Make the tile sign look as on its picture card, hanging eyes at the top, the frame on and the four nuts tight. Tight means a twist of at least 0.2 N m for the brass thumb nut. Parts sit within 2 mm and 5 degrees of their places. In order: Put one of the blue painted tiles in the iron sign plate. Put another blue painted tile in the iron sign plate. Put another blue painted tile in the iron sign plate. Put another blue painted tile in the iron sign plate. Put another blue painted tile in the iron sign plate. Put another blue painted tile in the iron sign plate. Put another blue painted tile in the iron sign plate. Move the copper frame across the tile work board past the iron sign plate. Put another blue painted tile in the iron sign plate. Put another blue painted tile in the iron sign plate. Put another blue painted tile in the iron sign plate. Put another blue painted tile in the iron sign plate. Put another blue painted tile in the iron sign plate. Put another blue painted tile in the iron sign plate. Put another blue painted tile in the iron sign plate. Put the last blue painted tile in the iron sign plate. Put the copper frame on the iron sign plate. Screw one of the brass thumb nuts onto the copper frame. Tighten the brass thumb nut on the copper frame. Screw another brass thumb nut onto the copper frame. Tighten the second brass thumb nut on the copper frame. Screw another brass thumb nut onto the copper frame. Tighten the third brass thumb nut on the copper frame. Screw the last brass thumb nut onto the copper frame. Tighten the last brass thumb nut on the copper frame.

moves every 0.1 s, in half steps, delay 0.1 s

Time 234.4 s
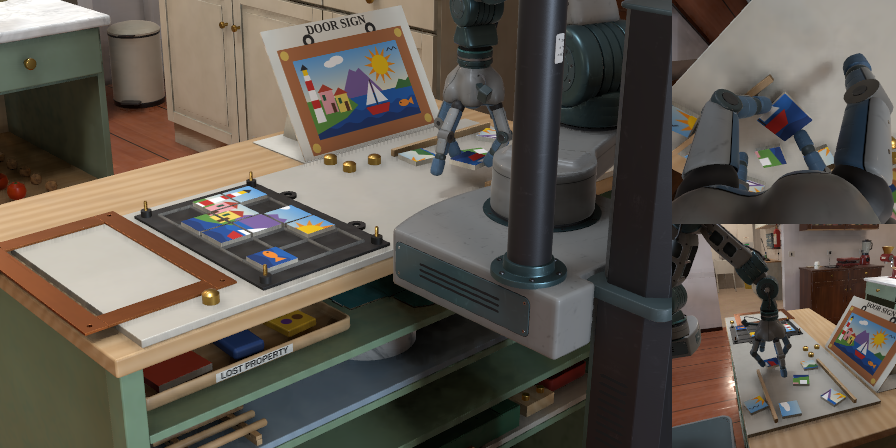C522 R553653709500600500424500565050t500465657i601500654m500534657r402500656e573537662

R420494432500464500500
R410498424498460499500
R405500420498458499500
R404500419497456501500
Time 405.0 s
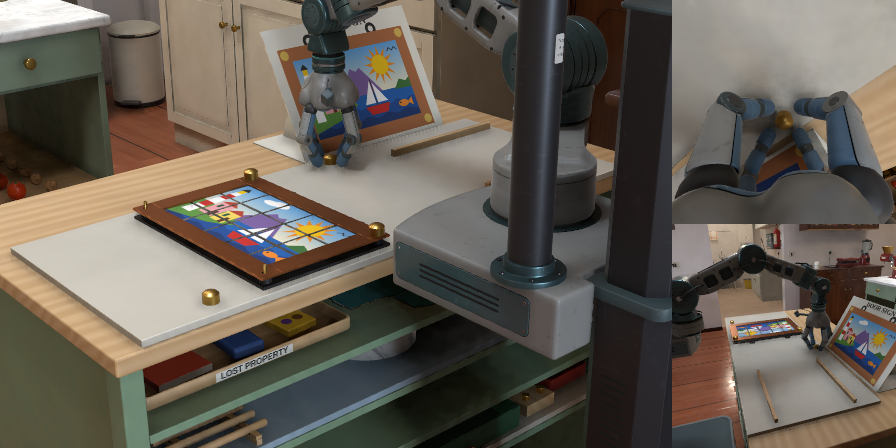C522 R492662736500600499430500572042t500470657i531500657m500531657r470500657e534569685

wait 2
Rt500505500i495500500m500495500r505500500
Rt500511500i489500500m500488500r511500500
Rt500511500i489500500r512500500
Rt500501499i498500499m500498499r503500499
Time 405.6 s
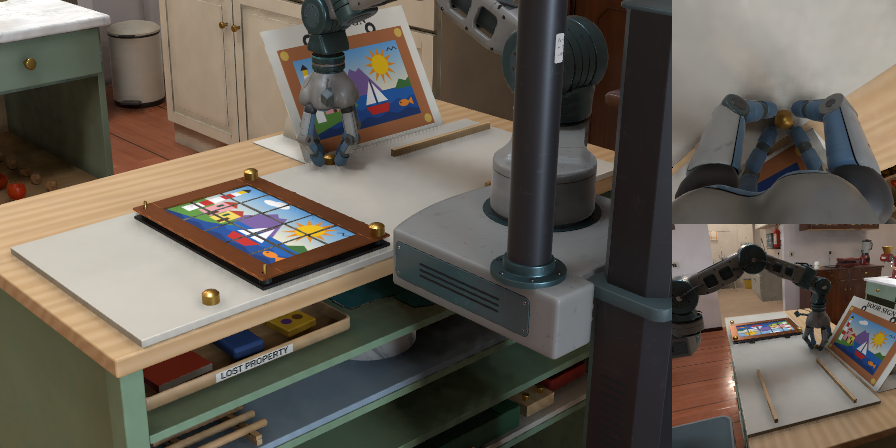C522 R492662736500600500430500572028t500477657i525500657m500524657r475500658e534569685

Rt500503498i494500497m500494497r507500497
Rt500506496i490500494m500489494r510500494
Rt500510496i485500494m500485493r515500493
Rt500507497i490500496m500489495r511500495
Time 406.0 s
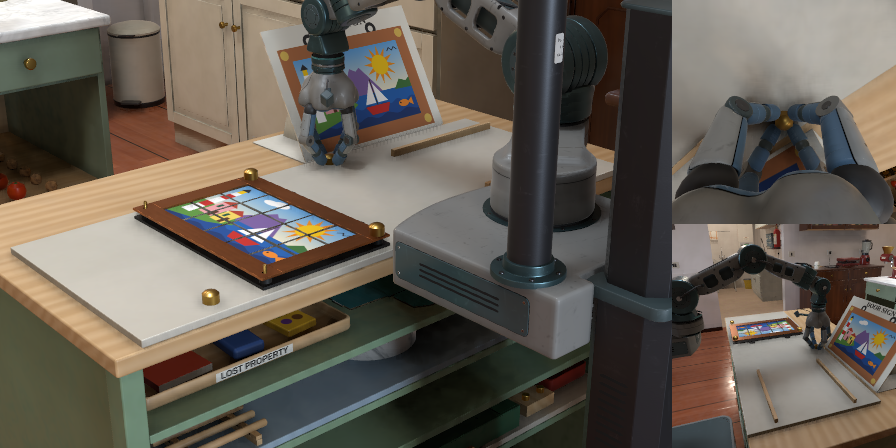C522 R491663736500600500430500572020t500480656i520500655m500520656r480500656e534569685

Rt500507498
R500498500i490500496
R500494500i489500495m500489495r511500495
R500486500t500507497r512500495
